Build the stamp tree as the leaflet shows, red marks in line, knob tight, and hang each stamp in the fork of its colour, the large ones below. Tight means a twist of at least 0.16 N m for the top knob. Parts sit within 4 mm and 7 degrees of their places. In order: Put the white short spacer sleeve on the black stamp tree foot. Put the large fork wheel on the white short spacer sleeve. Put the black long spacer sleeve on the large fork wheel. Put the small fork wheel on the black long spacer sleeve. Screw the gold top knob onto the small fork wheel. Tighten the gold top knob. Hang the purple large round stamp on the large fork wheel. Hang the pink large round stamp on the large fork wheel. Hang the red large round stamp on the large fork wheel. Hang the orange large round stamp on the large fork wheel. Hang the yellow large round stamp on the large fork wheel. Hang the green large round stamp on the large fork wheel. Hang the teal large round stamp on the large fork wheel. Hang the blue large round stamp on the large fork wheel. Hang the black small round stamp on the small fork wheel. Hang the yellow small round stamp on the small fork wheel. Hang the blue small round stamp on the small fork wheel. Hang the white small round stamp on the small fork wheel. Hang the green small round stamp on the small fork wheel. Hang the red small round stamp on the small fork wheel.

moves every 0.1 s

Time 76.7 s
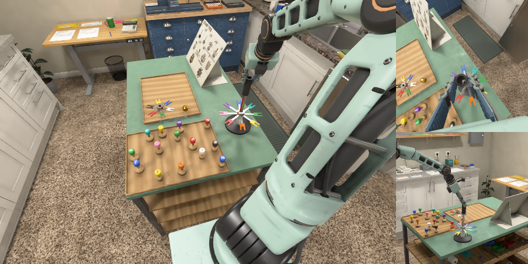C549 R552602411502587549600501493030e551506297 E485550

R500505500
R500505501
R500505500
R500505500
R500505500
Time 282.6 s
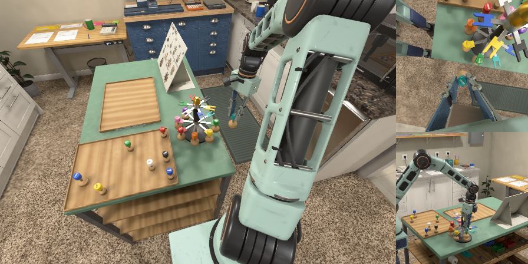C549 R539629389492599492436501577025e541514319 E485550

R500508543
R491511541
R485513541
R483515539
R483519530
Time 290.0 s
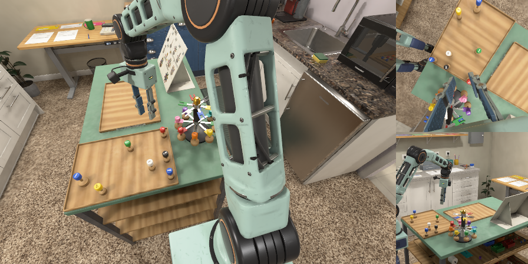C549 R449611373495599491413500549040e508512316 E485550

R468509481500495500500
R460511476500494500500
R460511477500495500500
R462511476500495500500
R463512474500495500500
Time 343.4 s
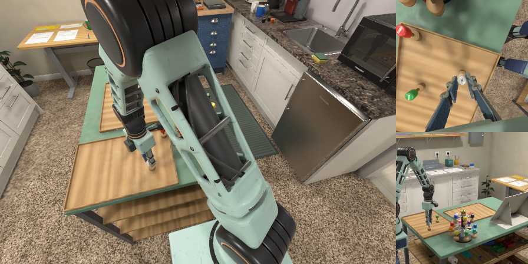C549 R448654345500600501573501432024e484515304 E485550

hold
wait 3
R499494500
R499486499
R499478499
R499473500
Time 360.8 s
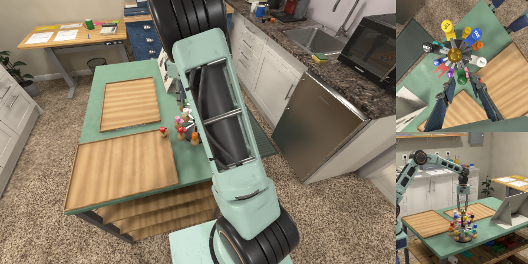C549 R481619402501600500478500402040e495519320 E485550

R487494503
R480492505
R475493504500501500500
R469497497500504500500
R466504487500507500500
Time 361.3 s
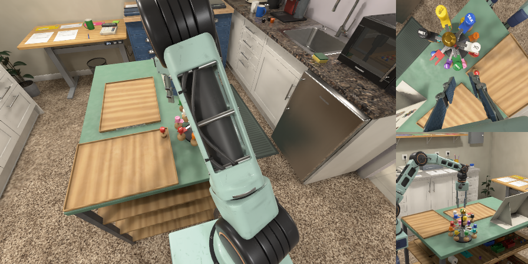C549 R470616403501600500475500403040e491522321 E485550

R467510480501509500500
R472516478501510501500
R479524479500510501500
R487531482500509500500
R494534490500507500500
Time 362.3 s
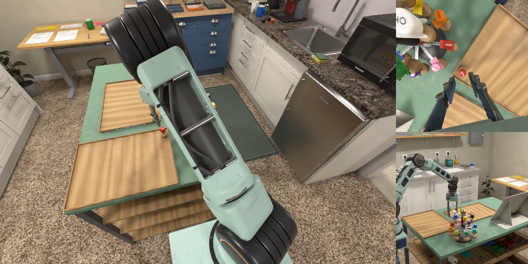C549 R456640391501600500455501411040e480527319 E485550

R499509500
R500507500
R500504500
R500502500
R501501500
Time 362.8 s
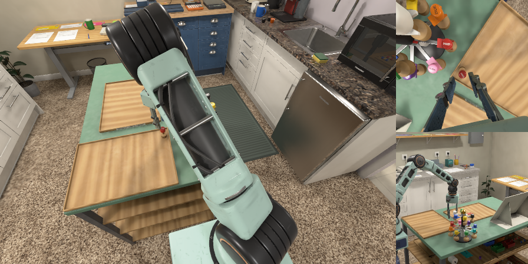C549 R456644391500600500455500411040e480528320 E485550

hold
R500500500
hold
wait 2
R500504499
R500508499
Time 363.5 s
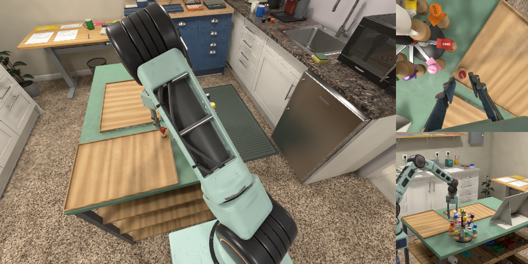C549 R456645391500600500455500411040e479528320 E485550

R499512498
R499513498
R499514499500500499500
R500514500
R500512500
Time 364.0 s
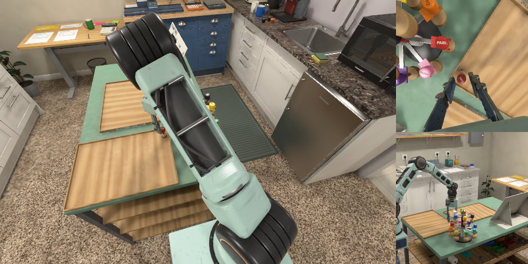C549 R456653390501600500455500411040e477532322 E485550

R500508499
R500504500
hold
R500500500
R501500500500501500481
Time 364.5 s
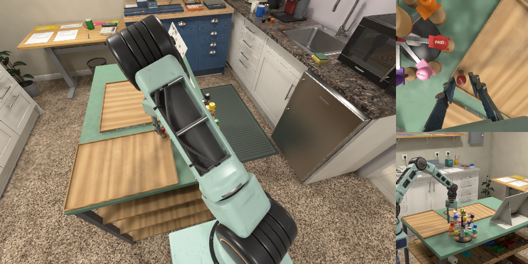C549 R455654390501600500455501411040e477533322 E485550

hold
R500500500
hold
hold
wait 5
R500493500
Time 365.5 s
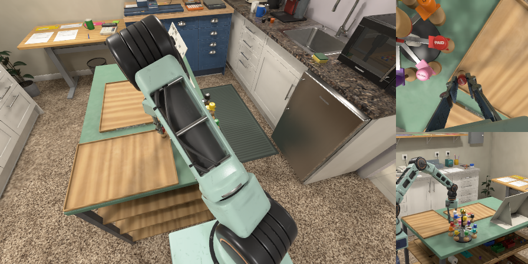C549 R456654390501600500454501411025e477533322 E485550

R500484500
R499476500
R499471501
R499464501
R501459503
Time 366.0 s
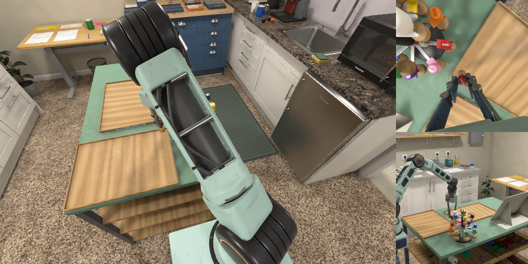C549 R455641390501600500454501411025e480527318 E485550

R502458511500503500500
R503461521499505500500
R505466529499506500500
R507470533500508500500
R515478533500512501500
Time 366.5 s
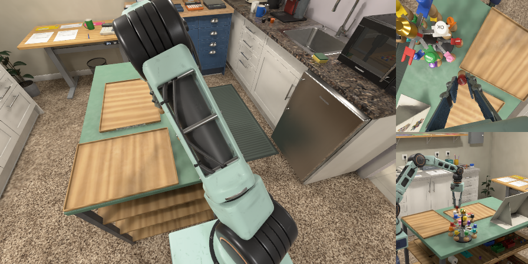C549 R457620402501600500446500416025e483527321 E485550

R521486532500515501500
R526494530500517500500
R527499527500518500500
R528501525501518500500
R531500524501517500500
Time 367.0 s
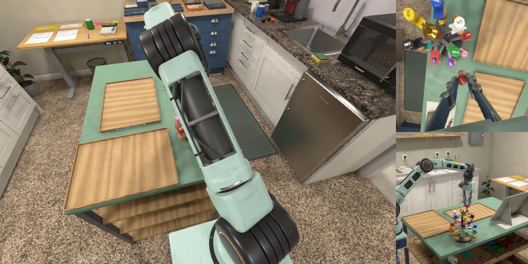C549 R469616416500600499425500434025e488535332 E485550

R531500519500513500500
R530500514500508500500
R527501508501504500500
R523502503
R517502498
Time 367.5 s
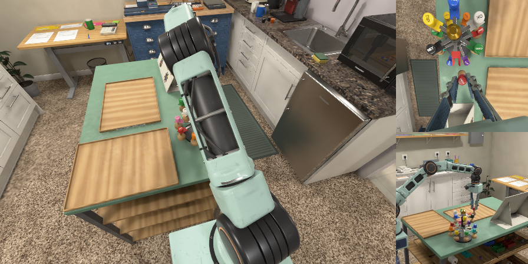C549 R486617424500600500414500449025e494537337 E485550

R512501494
R508501493
R504500493
R502500496
hold
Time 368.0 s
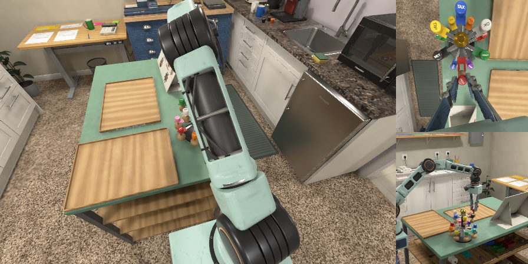C549 R490617421500600500414500449025e495533334 E485550

R500500499
hold
hold
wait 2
R501500498
R501500496
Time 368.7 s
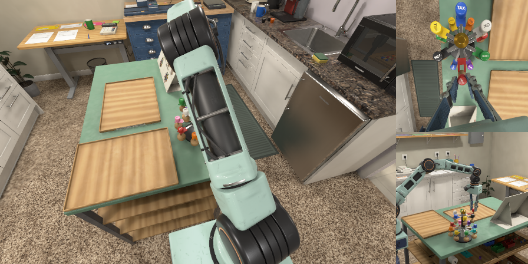C549 R491617421500600500414500448025e495533334 E485550

R501500495
R501500494
R502500495
R502500495
R502500495
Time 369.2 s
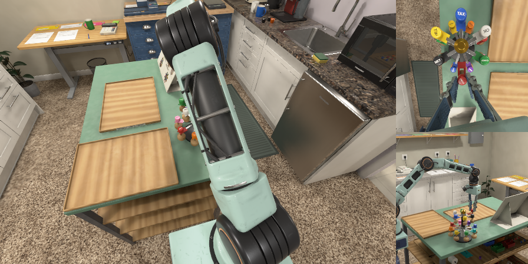C549 R491617418500600500414500448025e494530331 E485550

R501500495
R501500495
R502500495
R502500495
R502501496
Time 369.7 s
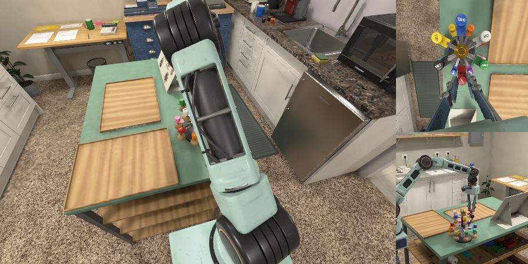C549 R492617415500600500414500448025e495528329 E485550

R501502497
R501503498
R501503499
hold
hold
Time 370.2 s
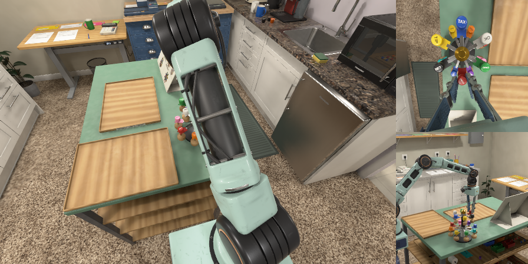C549 R493619414500600500414500448025e495527329 E485550

hold
R500500500500500500515
hold
hold
hold
hold
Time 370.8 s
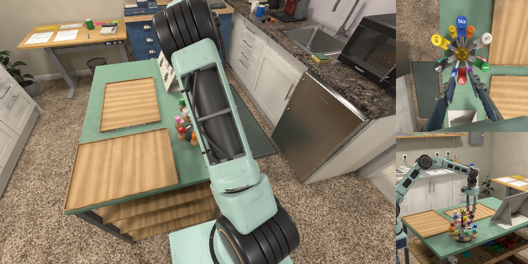C549 R493619414500600500414500448040e495527329 E485550

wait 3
R500495499500500500506
R500490499
R501484500
R502481500500499500500
R504479496500495500500
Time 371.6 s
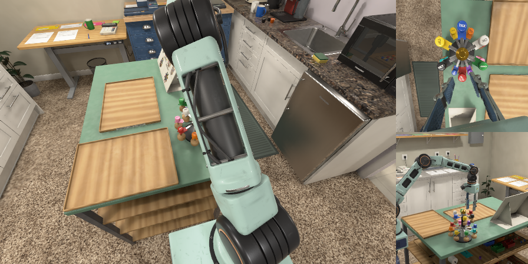C549 R493614414500600500414500448046e495525327 E485550

R505480491500490500500
R505487488499487500500
R504494487499485500500
R503498487500485500500
R503498486500485500500
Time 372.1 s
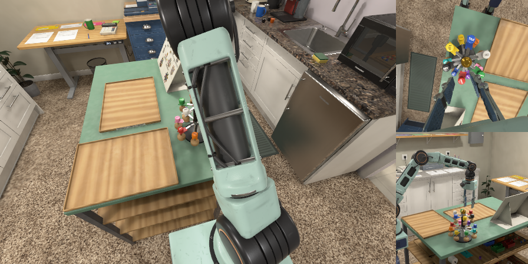C549 R495606408500600500430500429046e498519321 E485550

R504497486500485500500
R505498486500485500500
R504499486499486500500
R503499488499488500500
R502500491500490499500
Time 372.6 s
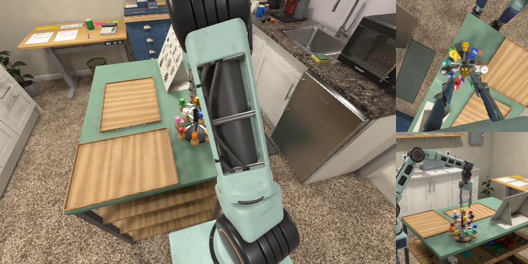C549 R497605401500600500451500413046e502514316 E485550

R501501493500492500500
R501502495500494500500
R502503497500496500500
R501505498
R500504498
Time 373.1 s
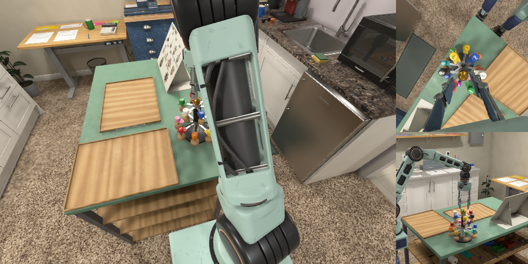C549 R498607398500600500460500408046e502512314 E485550

R500503499
R500502500
hold
hold
hold
R499503499
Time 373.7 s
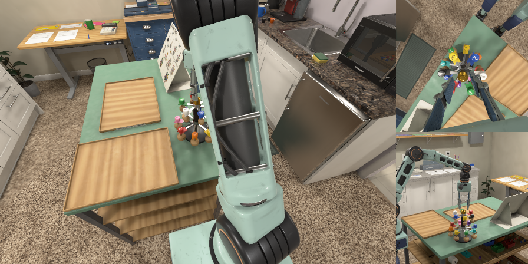C549 R498608398500600500460500409046e502512314 E485550

R499506499
R498508500
R499510500
R500511500
R501511500
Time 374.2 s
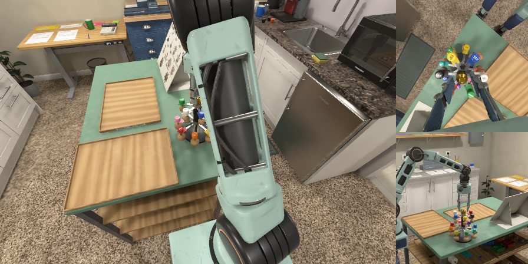C549 R498612397500600500460500409046e502513315 E485550

R500509499
R500506499
hold
R500501500
hold
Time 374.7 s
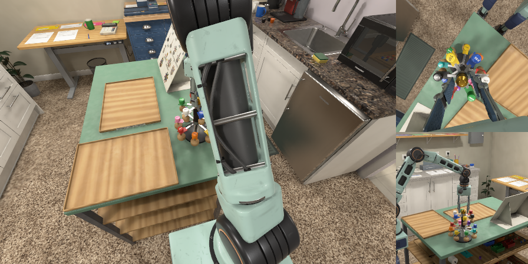C549 R498615397500600500460500409046e501514315 E485550

hold
hold
R500500500500500500460
R500500500500500500460
R500500500500500500460
R500500500500500500462
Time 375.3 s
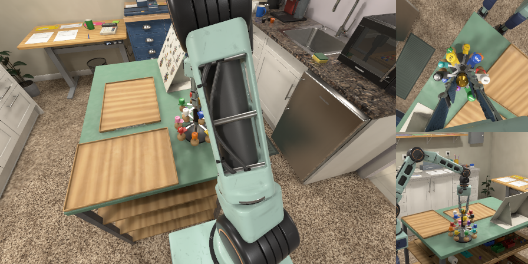C549 R498615397500600500460500409031e501514315 E485550

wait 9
R500500500
hold
hold
hold
hold
hold
hold
R500500500500503500500
R500500500500510500500
R500500500499515500500
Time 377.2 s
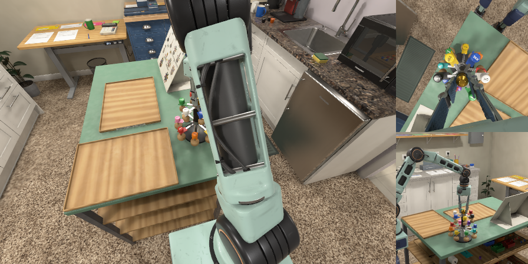C549 R498615397500600500452500412031e501514315 E485550

R500500500500499500500
hold
hold
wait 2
R500500500500500500517
hold
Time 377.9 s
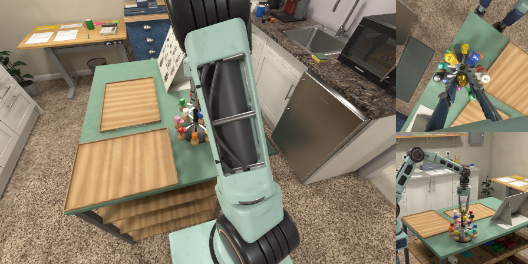C549 R498615397500600500454500411031e501514315 E485550

hold
hold
hold
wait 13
R500500500500499500500
hold
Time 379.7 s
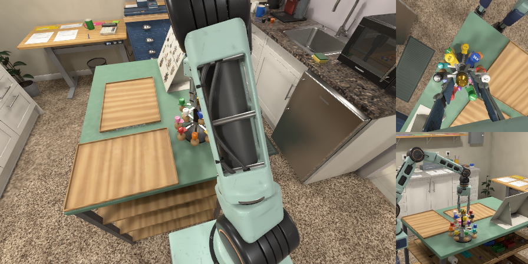C549 R498615397500600500455500411047e501514315 E485550

R500500500500499500500
hold
R501500500
hold
hold
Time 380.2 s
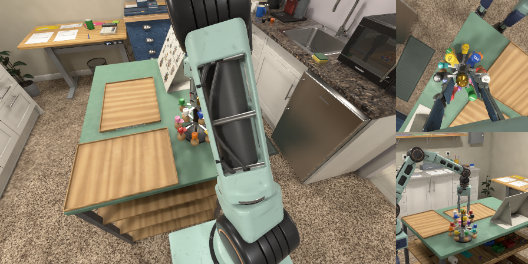C549 R498615397500600500456500410047e501514315 E485550

hold
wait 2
R500500500500500500460
R500500500500500500460
R500500500500500500460
R500500500500500500461
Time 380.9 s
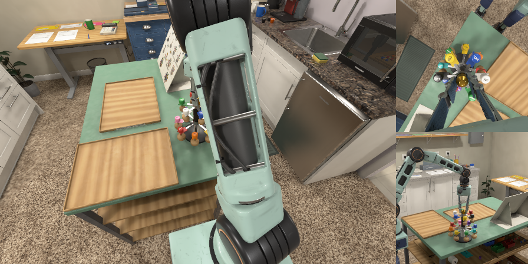C549 R498615397500600500456500410031e501514315 E485550

hold
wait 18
R500500500500501500500
R500500500500505500500
R500500500500510500500
R500500500500499500500
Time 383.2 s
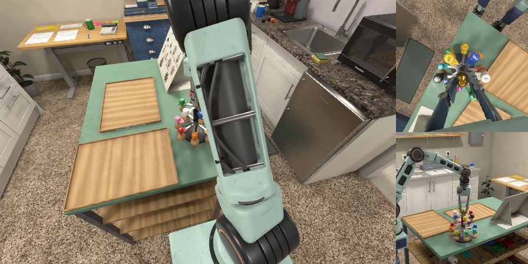C549 R498615397500600500450500413031e501514315 E485550

hold
hold
hold
hold
R500500500500499500517
hold
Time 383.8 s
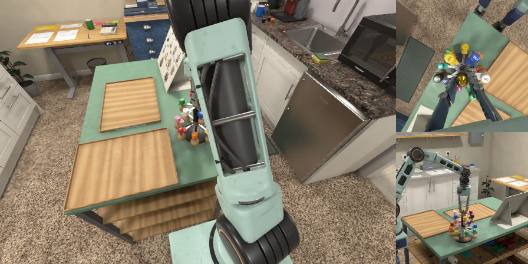C549 R498615397500600500454500411033e501514315 E485550

hold
hold
hold
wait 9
R500495500
R501489500
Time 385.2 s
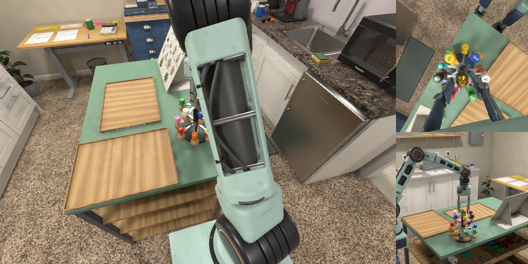C549 R498615397500600500454500411047e501514315 E485550

R501481500
R501475499
R501469500
R503467498
R509468494
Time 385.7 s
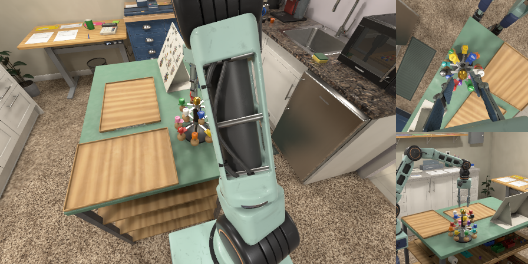C549 R499600397500600500454500411047e503510311 E485550

R517473489
R524482484
R528490481499500500523
R531492481
R533492482
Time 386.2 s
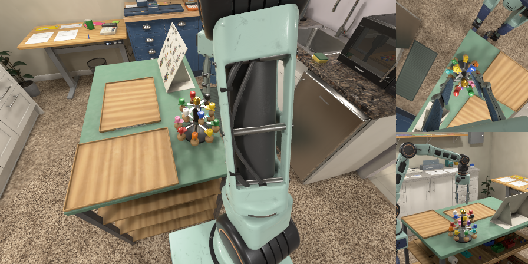C549 R510592390500600500454500411054e510504302 E485550

R534492481
R532493481
R528494483
R525495485
R520495488
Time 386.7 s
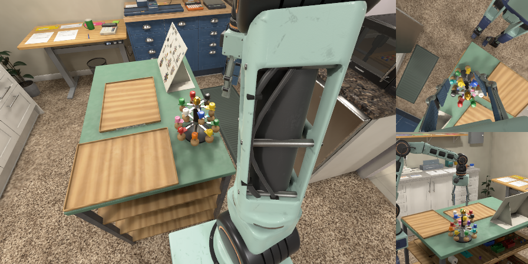C549 R528587379500600500454500411070e517500293 E485550

R515495490
R511496493
R509498495
R507499496
R505499497
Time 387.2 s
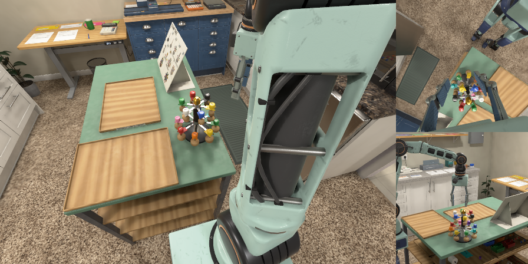C549 R534586375500600500454500411070e519499290 E485550

R503500498
R502500500
hold
R500500500
hold
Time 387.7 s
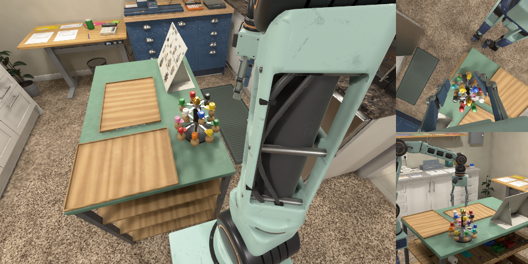C549 R535586375500600500454500411070e520499290 E485550

hold
hold
hold
hold
hold
